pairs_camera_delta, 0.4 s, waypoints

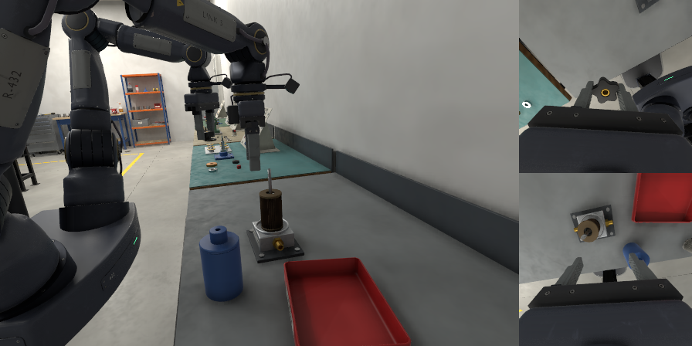R -14 -29 594, 5 96 28, 11 27 -96, 86. L -162 -117 849, 6 96 28, -40 28 -87, 44. Base. Camera 1205, -6 -96 -28

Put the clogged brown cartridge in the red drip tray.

R: position x=+34 y=+15 z=+48 rotation rx=+0.1 ry=+0.0 rz=-0.1 | L: position x=+0 y=+0 z=+0 rotation rx=+0.0 ry=+0.0 rz=+0.1 grip=-10 | base forward=+0 left=+0 turn_left=+0.0
